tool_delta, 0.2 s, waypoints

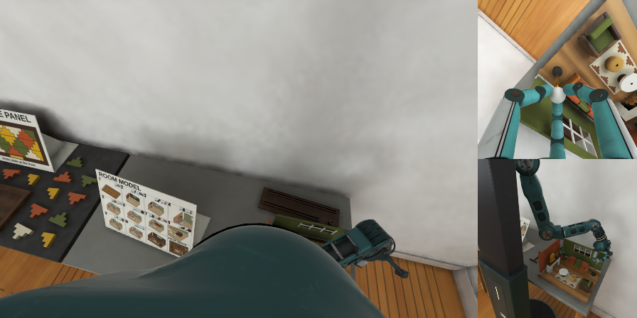R 406 768 126, 0 100 0, -100 0 -3, 22, tips 0 -19 151, 17 10 151, -17 10 152. Base. Camera 922, 0 83 55, 100 0 0

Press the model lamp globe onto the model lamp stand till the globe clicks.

R500500500500500500485t500509496i488493494m513493494 B500500500
